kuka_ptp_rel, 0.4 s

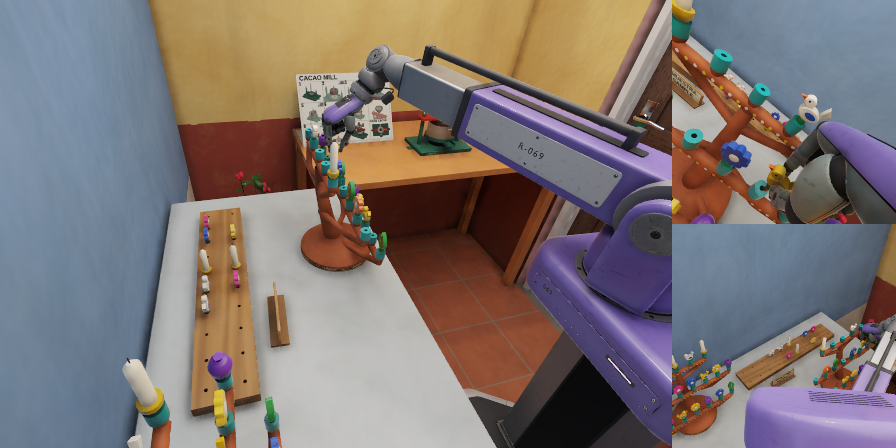R joints 66 95 152 35 -82 -71, 414 -556 1068, 0 -1 -100, 100 6 0, 0, tips 16 39 121, 16 63 122, 7 32 70, -8 28 64, -17 31 57. Torso joints 710. Base. Camera 595 299 1468, -17 -78 -60, -98 19 4

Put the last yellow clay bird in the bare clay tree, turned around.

PTP_REL {A1 0.03, A2 -0.29, A3 1.2, A4 0.17, A5 -0.01, A6 -0.20}
GRIP(0.5)
